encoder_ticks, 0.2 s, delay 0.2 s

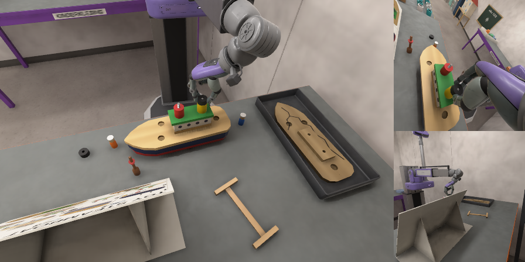R joints -10 88 201 -28 -114 130, 670 16 167, 0 0 -100, -58 -82 0, 21, tips 11 29 121, 24 64 122, 6 65 122, -8 28 64, -17 31 56. Torso joints 709. Base. Camera 1102 -80 574, -61 11 -79, 17 99 1
1938,3052,201,1734,755,3522,21,11,29,121,24,64,122,6,65,122,-8,28,64,-17,31,56,709,0,0,2048

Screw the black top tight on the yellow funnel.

1939,3051,202,1736,752,3531,21,11,28,121,24,65,122,6,66,122,-8,29,64,-16,31,58,709,0,0,2048
